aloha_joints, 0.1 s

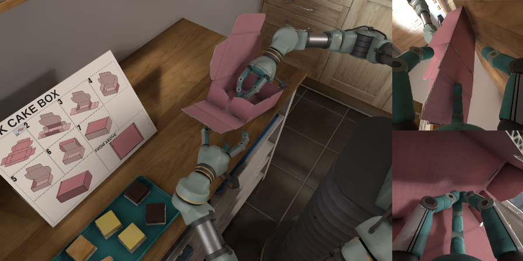R joints 67 40 -68 89 -82 61 113, 563 -53 941, 10 85 -52, 6 51 86, 0, tips 0 -4 146, 3 6 147, -7 4 146. L joints 32 45 -28 99 -74 67 95, 501 130 961, 17 -98 -12, -2 12 -99, 84, tips 0 50 147, 43 -25 147, -43 -25 147. Torso joints 327. Base. Camera 246 633 1686, 37 -50 -78, -80 -61 1
[0.553, 0.779, -0.493, 1.723, -1.295, 1.175, 1.663, 0.59, 0.000, 0.050, 0.147, 0.043, -0.025, 0.147, -0.043, -0.025, 0.147, 1.165, 0.697, -1.181, 1.560, -1.438, 1.065, 1.964, 0.00, 0.000, -0.004, 0.146, 0.003, 0.006, 0.147, -0.007, 0.004, 0.146, 0.327, 0.000, 0.000, 0.000]

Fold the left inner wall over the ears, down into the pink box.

[0.553, 0.779, -0.493, 1.723, -1.295, 1.175, 1.662, 0.59, 0.000, 0.050, 0.147, 0.044, -0.025, 0.146, -0.043, -0.025, 0.147, 1.293, 0.657, -1.286, 1.529, -1.547, 1.161, 2.048, 0.23, 0.000, 0.020, 0.130, -0.025, -0.015, 0.120, 0.022, -0.012, 0.122, 0.327, 0.000, 0.000, 0.000]
